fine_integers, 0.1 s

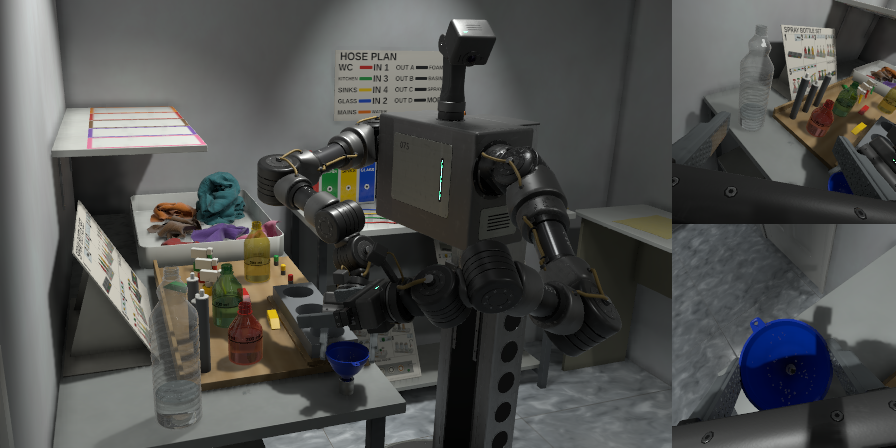R 469 220 83, 39 51 -77, 79 -61 0, 83. L 594 337 255, 46 -83 -31, -87 -49 0, 110. Base. Camera 1110 1188 695, -51 -81 -29, -85 53 2
46885,22030,8273,-24252,-11879,-8804,8336,59396,33686,25458,18552,-10895,13457,11000,0,0,0

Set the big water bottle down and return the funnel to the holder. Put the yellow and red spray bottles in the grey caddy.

46856,21994,8256,-24251,-11879,-8805,11000,59392,33686,25461,18552,-10894,13458,11000,0,1,1
